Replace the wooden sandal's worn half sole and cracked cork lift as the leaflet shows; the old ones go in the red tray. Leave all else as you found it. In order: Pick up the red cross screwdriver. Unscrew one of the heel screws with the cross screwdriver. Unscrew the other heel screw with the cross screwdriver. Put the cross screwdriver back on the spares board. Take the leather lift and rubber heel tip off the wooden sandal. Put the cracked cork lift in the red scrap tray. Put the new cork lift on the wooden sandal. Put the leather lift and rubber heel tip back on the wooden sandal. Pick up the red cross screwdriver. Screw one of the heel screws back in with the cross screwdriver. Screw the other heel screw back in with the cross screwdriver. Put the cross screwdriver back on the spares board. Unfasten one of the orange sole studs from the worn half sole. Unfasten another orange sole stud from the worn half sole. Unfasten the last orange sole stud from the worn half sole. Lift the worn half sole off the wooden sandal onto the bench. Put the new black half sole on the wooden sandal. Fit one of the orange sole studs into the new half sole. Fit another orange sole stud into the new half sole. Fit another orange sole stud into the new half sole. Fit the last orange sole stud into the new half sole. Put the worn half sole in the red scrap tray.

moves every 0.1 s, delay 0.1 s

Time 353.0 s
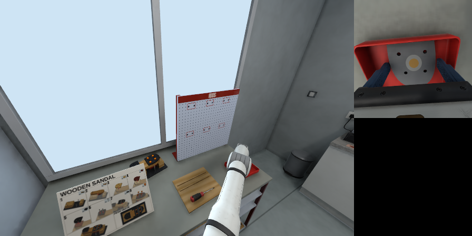C525 R621704434504600506461496592105e572609359

hold
R500498500
R500491500
R500480500500500500504
R500466500
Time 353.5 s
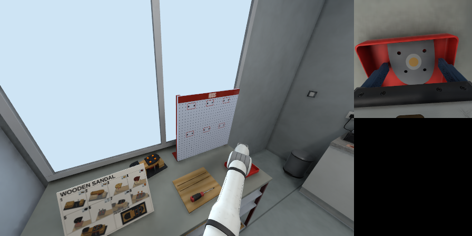C525 R621702434504600506461496592106e572608359

R498455497
R493449489
R488450481
R485458478
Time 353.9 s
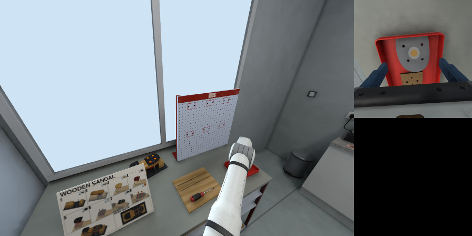C525 R620684431504600506461496592110e570593356

R486469480
R490479486
R494487491
R498494496
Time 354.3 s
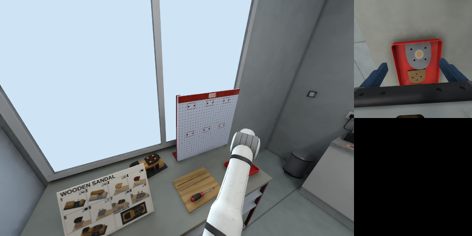C525 R615672424504600506461496592110e566574351

hold
R500500500
hold
hold
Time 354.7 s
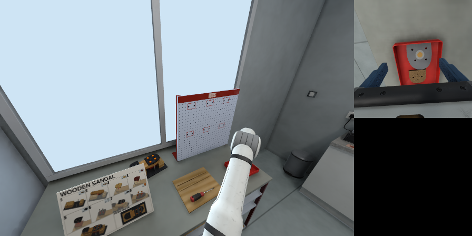C525 R614671423504600506461496592110e566572350

hold
hold
hold
hold
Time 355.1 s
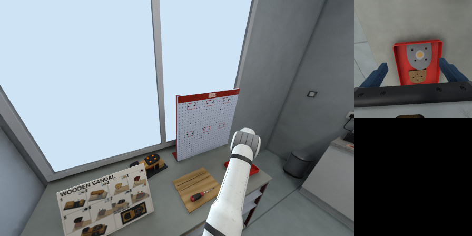C525 R614671423504600506461496592110e566572350

hold
hold
hold
hold
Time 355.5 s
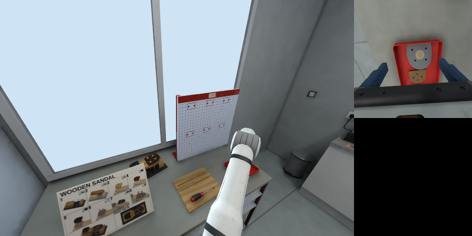C525 R614671423504600506461496592110e566572350

done
